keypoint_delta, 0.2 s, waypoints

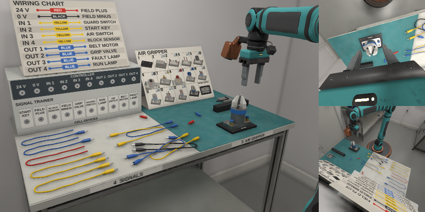R 356 269 1005, 0 100 1, -87 0 -50, 60. Base. Camera 485, 1 35 94, 100 -2 0

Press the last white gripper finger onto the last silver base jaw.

R501486480501500500501500499 B500500500
